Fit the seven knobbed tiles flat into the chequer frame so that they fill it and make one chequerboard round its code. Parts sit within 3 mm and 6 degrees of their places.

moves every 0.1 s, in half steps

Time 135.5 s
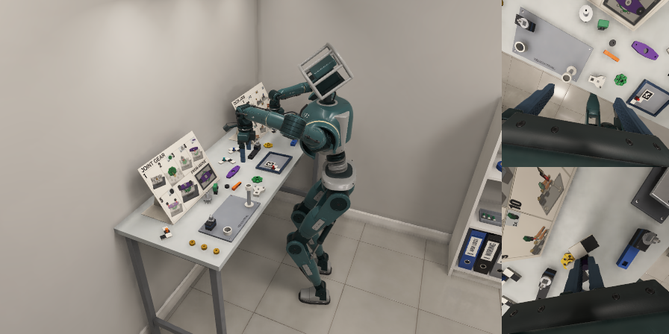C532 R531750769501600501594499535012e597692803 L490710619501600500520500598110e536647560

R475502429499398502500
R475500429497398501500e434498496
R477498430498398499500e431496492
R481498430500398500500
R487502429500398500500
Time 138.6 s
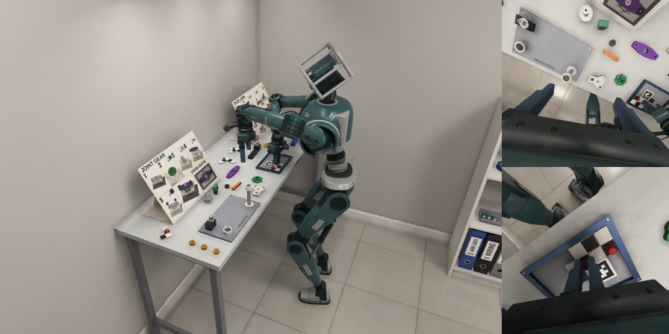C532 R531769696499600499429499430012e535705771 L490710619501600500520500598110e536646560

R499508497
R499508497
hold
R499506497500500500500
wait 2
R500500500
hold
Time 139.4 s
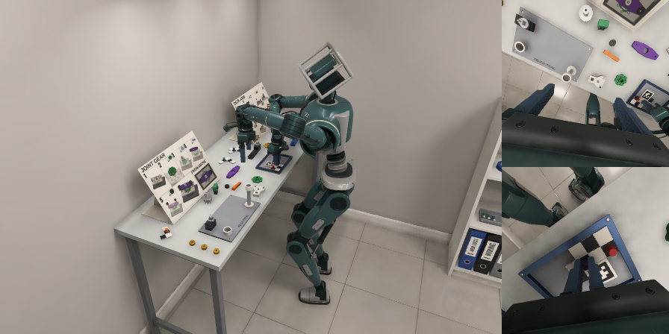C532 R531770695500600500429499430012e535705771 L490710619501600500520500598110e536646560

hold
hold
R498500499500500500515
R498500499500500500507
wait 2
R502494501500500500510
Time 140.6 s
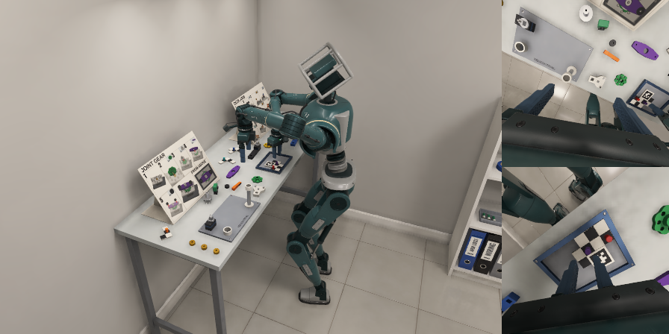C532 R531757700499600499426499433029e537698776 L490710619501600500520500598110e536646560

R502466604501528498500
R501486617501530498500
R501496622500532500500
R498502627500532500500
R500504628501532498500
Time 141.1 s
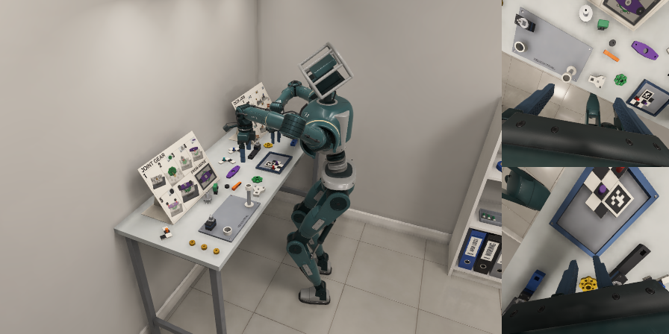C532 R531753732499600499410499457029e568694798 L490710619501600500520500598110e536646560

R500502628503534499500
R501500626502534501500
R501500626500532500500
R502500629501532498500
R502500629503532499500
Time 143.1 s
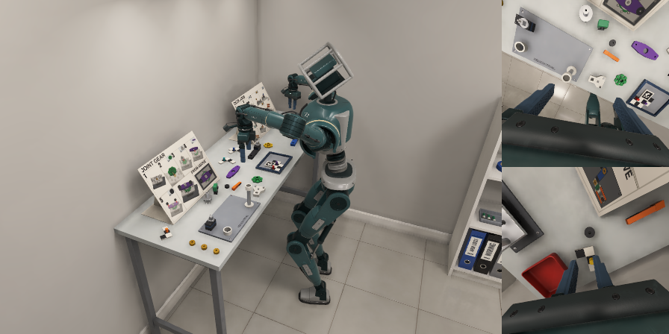C532 R569754861499600500430499571029e614689801 L490710619501600500520500598110e536646560

R518514530501510498500
R507514516
R502508505502502501500
hold
hold
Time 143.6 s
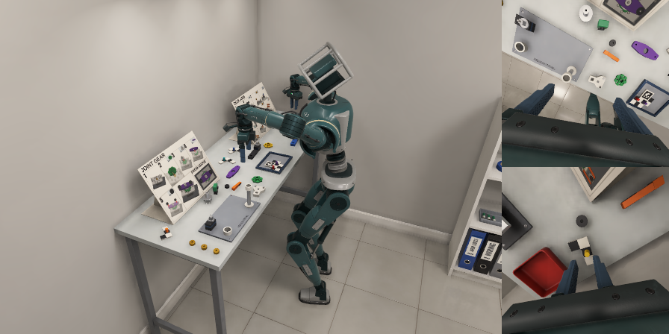C532 R571756866499600501434499575029e611690802 L490710619501600500520500598110e536646560

hold
R499516502
R501534503498500499500
R502552505
R501562507
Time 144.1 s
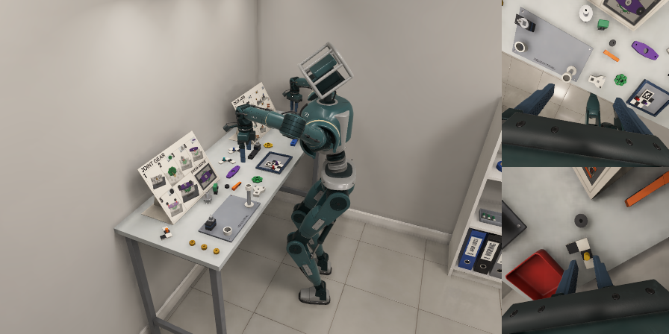C532 R572763866500600500434500575029e607691803 L490710619501600500520500598110e536646560

R502552505
R501532503
R500514500
hold
hold
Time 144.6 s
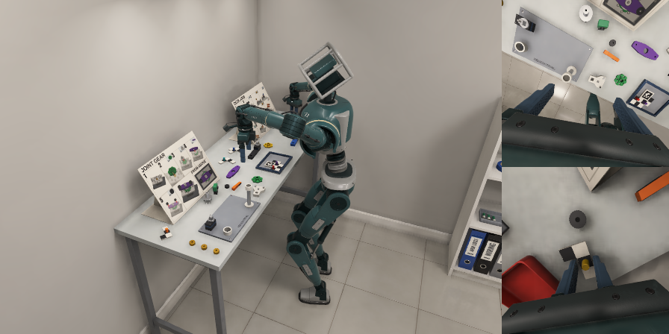C532 R572772867500600500434500575029e604693803 L490710619501600500520500598110e536646560

R500500500500500500471
hold
hold
hold
hold
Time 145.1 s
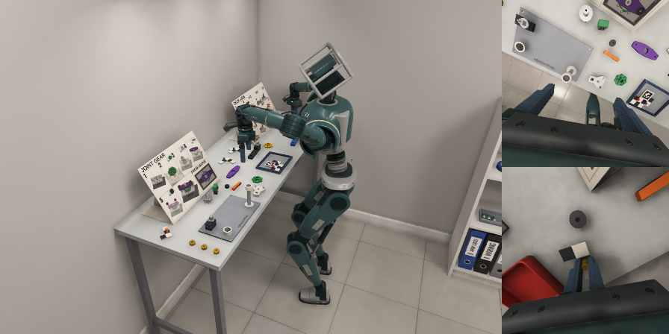C532 R572772867500600500434500575012e604693803 L490710619501600500520500598110e536646560

hold
R500496500
R500480500
R502460501
R502432501
R500414500
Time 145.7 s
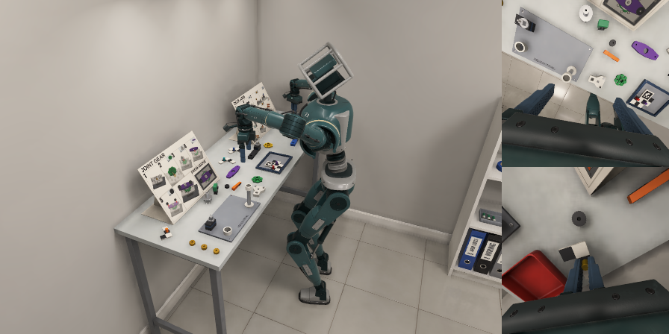C532 R572763867500600500433500575012e607691803 L490710619501600500520500598110e536646560

R500424500
R500448500
R498474499
hold
R500500500
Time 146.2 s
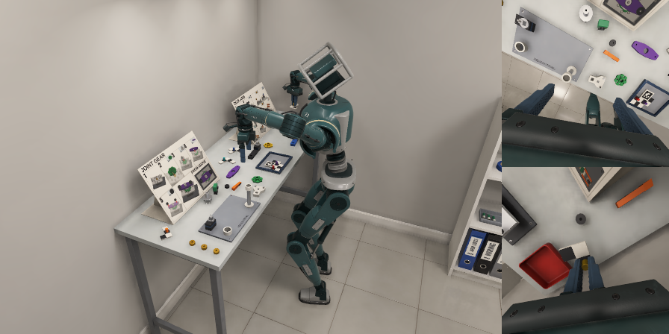C532 R572750867500600500434500575012e610690802 L490710619501600500520500598110e536646560

hold
R500498500
R500484500
R499464497
R499434490500502500500
R497412480500508500500
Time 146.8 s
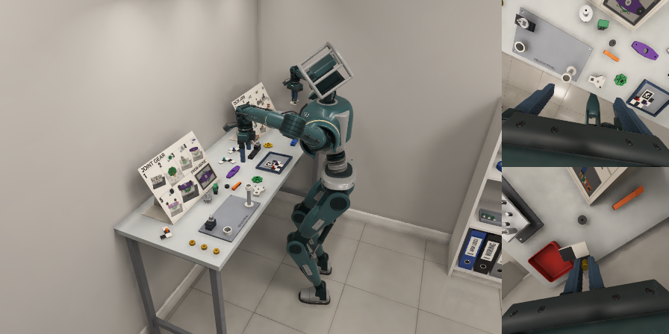C532 R571739866500600500434500576012e611689802 L490710619501600500520500598110e536646560

R494418453500520500500
R489438425500532500500
R485464398500542500500
R484486377498550499500e571504475
R487498367497552501500e562508475
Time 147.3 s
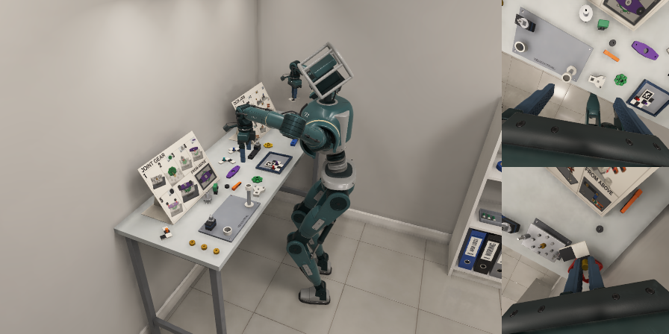C532 R568727841500600502466498594012e626688797 L490710619501600500520500598110e536646560

R488500368497552501500
R487500370497554501500
R485502370497554501500
R485502370496554500500e519506490
R485500370496554500500e507508495
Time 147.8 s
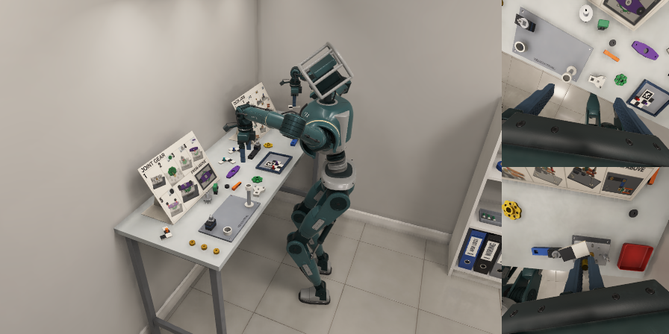C532 R565727806500600502516498599012e637689792 L490710619501600500520500598110e536646560

R484502372497552501500e499504502
R485510375498550499500
R489538396498542499500
R493568421497530501500
R498582453496518500500
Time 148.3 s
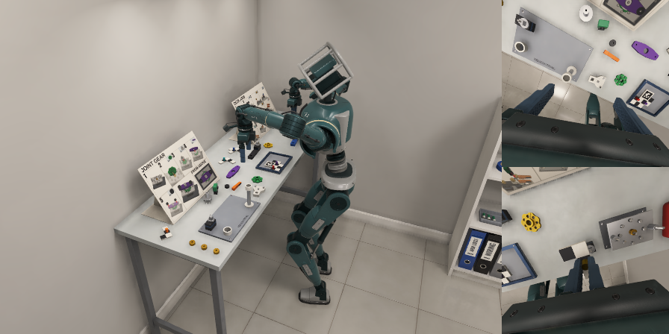C532 R562737779501600501551498586012e635688793 L490710619501600500520500598110e536646560

R502578480497508501500
R502560492
R502536496e503504499
R501516498
hold
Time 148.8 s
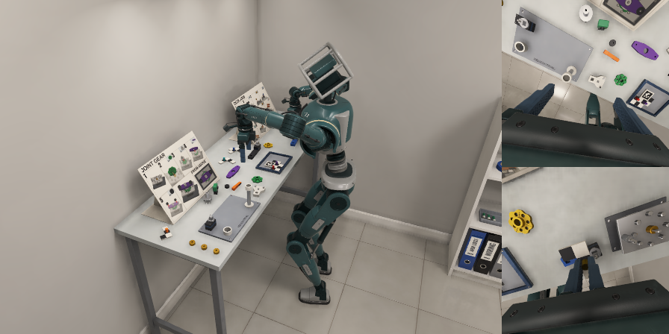C532 R562749777500600501553499585012e636687792 L490710619501600500520500598110e536646560

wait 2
B500501500
B501504500
R500500500 B501509500
B502514500
B502519501
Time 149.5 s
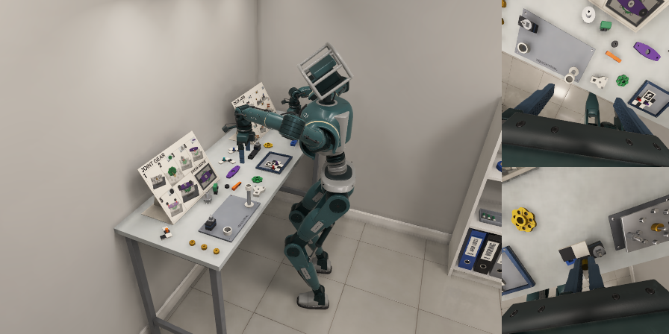C532 R561749774500600501553499585012e635687789 L489710616501600500520500598110e535646557

B503523501
B503527500
B504529500
B504532501
B504534501
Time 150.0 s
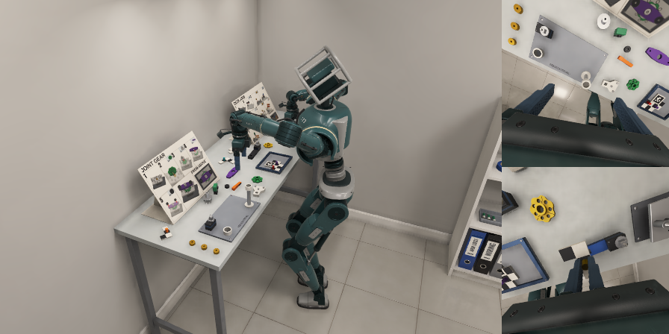C532 R556749760500600501552499585012e629687775 L484710601501600500520500598110e530646542

B504535501
B505536501
B505536501
B504536501
B504535501
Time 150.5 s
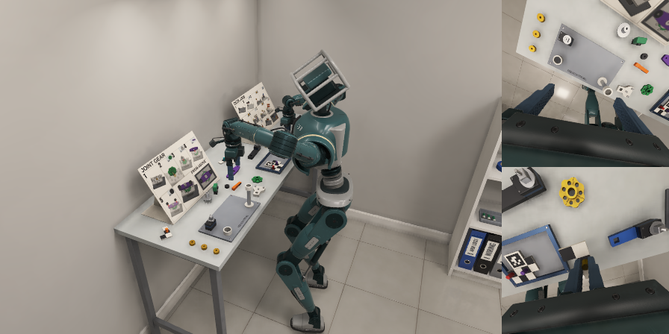C532 R549749740501600501552499585012e622687756 L478710582501600500520500598110e524646523

B504533501
B504530500
B504527500
B503523501
B502520501
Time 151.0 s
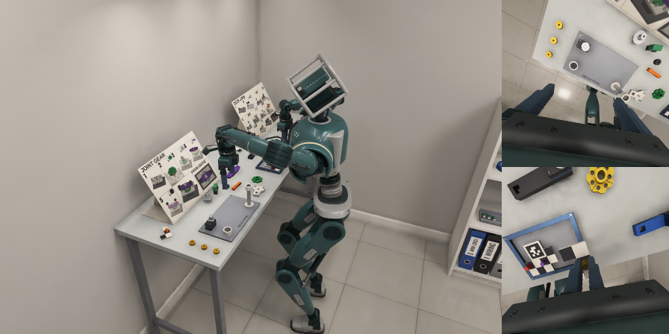C532 R543749725501600501552499586012e617687740 L473710566501600500520500598110e519646507

B502516500
B502511500
B501506500
hold
hold
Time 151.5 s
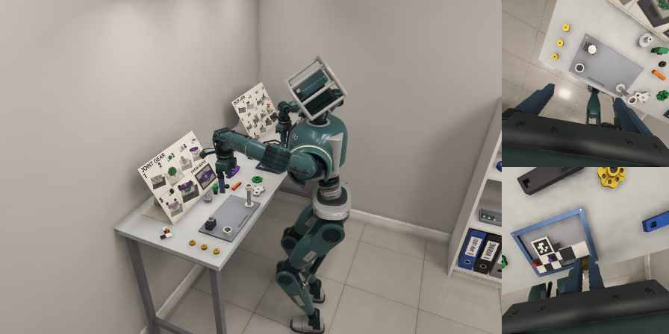C532 R542749720501600501552499586012e615687735 L471710561501600500520500598110e517646502

hold
hold
hold
R498510499
R499524497
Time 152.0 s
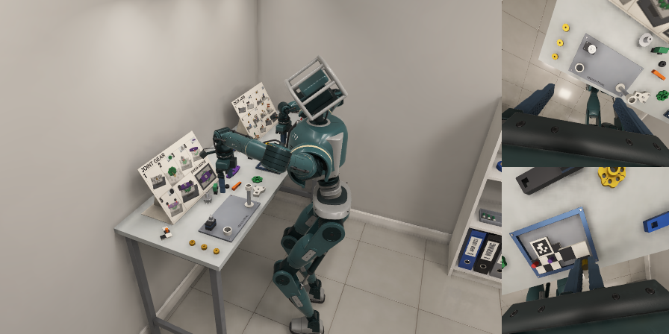C532 R541750720500600501552499586012e615687736 L471710561501600500520500598110e517646502

R499544497
R498558499500502500500
R498560499
R498552499
R499534497
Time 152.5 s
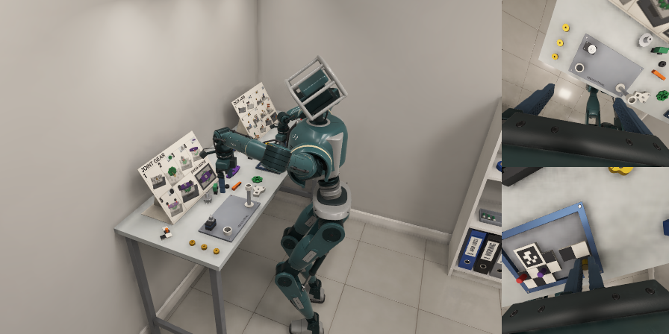C532 R541765719501600500552499585012e610686738 L471710561501600500520500598110e517646502

R500520500
hold
R500502500
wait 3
R502504501
R502506501
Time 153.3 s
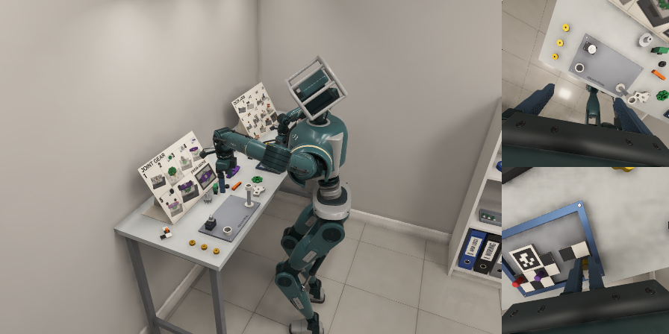C532 R541767719501600501553499585012e609686738 L471710561501600500520500598110e517646502

R502508501
R502510501
R504508502
R504508502
R502508501
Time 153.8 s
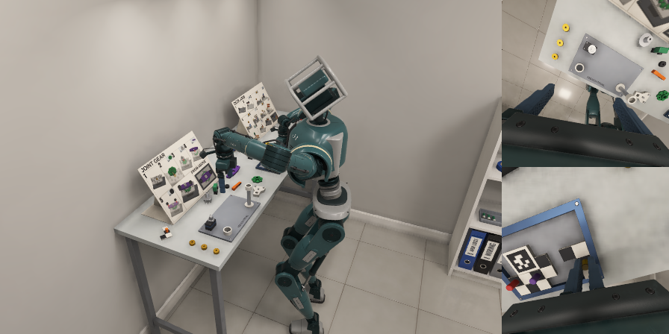C532 R542769719501600501553499585012e609686738 L471710561501600500520500598110e517646502

R500506500
hold
hold
R500502500500500500515
R500502500500500500507
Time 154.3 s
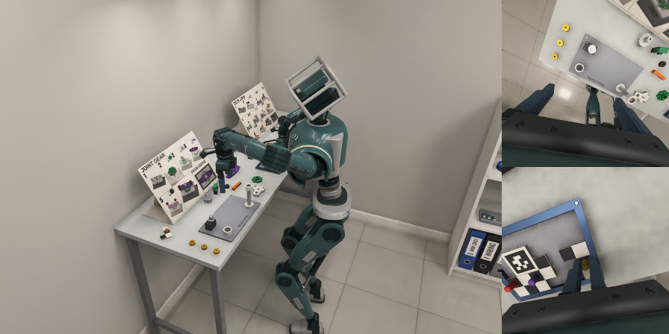C532 R542770719500600501553499585019e609686738 L471710561501600500520500598110e517646502

hold
hold
R500490500500500500510
R501476498e513506493
R494454499500502500500
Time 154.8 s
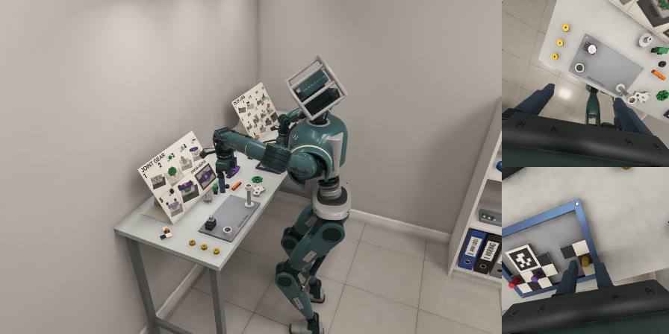C532 R542766719500600501553499585029e610686738 L471710561501600500520500598110e517646502

R483430498500508500500
R458428497500518500500
R426446498500530500500
R401470498498540499500
R384488495498548499500
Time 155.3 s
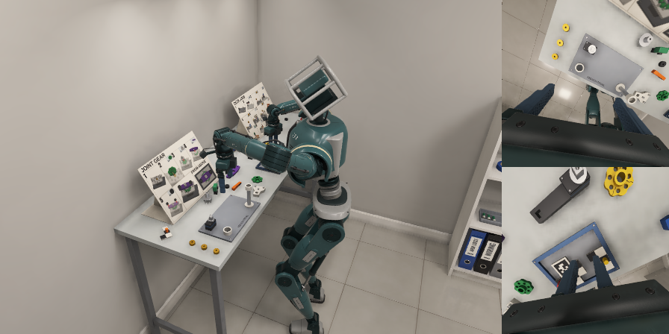C532 R523752719501600500573500568029e597689743 L471710561501600500520500598110e517646502

R376498493500552500500
R378500490500552500500
R378500490502552501500e375508499
R377502491502552501500e379504488
R377502491502552501500e386506478
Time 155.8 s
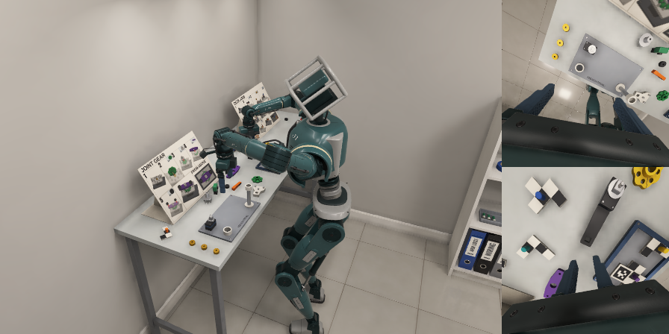C532 R490752716501600500597499524029e562692745 L471710561501600500520500598110e517646502

R380502491502552501500e391506470
R385504494501552503500e401504464
R392504497501548503500e407502458
R405504498501540503500
R421510498501532503500
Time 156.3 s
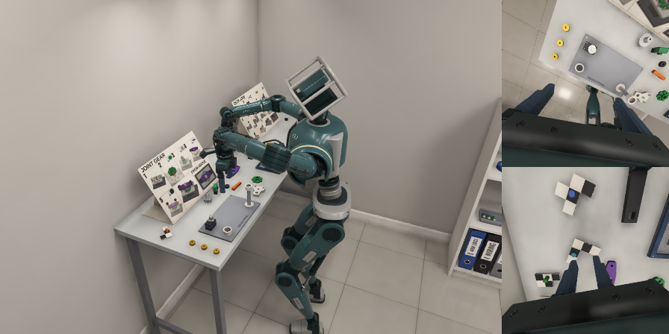C532 R461753714501600499598499481029e534693734 L471710561501600500520500598110e517646502

R445516500502522501500
R471518502502512501500
R489514503
R498508504499502502500
hold
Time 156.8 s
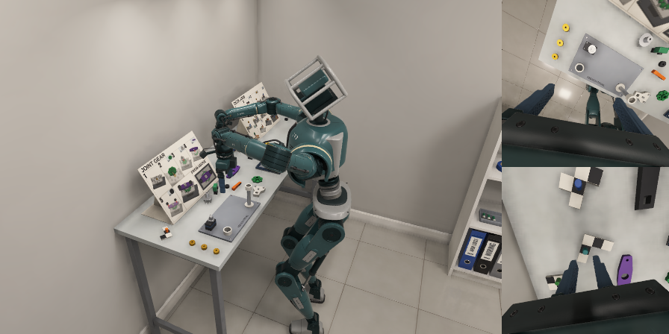C532 R455756714501600499596499472029e528695729 L471710561501600500520500598110e517646502

hold
R500500500
R500508500
R500524500
R502544501
R502558501
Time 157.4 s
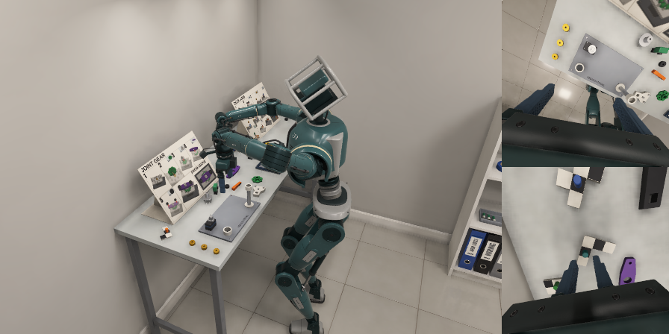C532 R455762714501600499596499472029e528697729 L471710561501600500520500598110e517646502

R499556502502500501500
R499540502
R500522500
hold
hold
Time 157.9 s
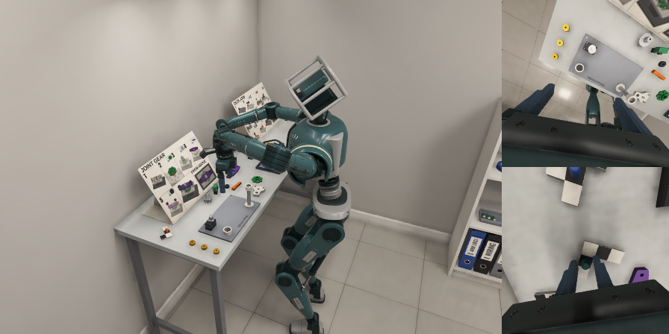C532 R455771714500600500596500472029e527701728 L471710561501600500520500598110e517646502

R500500500500500500471
hold
hold
hold
R500496500
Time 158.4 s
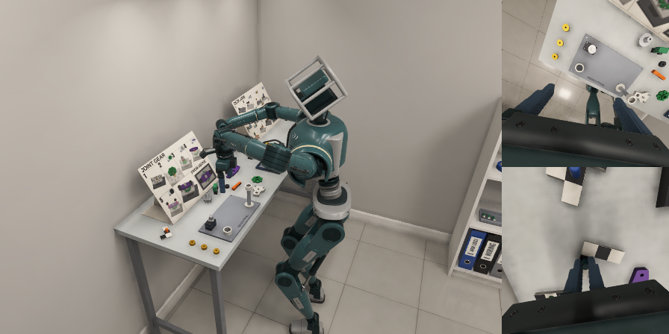C532 R455771714500600500596500472012e527701728 L471710561501600500520500598110e517646502

R502480501
R502460501
R499434497
R500414496
R502424496
